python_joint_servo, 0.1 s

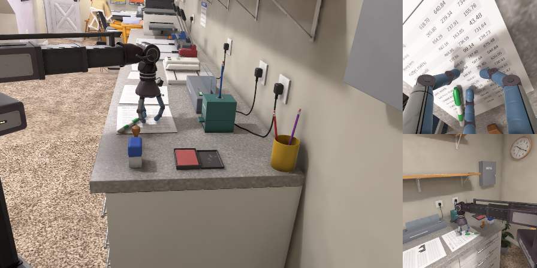R joints -72 107 107 0 -90 90, 250 624 929, 0 0 -100, 95 -31 0, 43, tips 0 -30 147, 26 15 147, -26 14 146. Torso joints 695. Camera 1087 -228 1409, -51 75 -41, 81 59 6
arm.servo_j([-1.260, 0.107, 0.107, 0.000, -1.567, 1.576])
arm.gripper.move(0.043)
arm.move_thumb(0.000, -0.030, 0.147)
arm.move_index(0.026, 0.015, 0.147)
arm.move_middle(-0.026, 0.014, 0.146)
torso.move(0.695)

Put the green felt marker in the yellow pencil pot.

arm.servo_j([-1.259, 0.099, 0.099, 0.001, -1.567, 1.374])
arm.move_thumb(0.000, -0.029, 0.147)
arm.move_middle(-0.026, 0.014, 0.147)
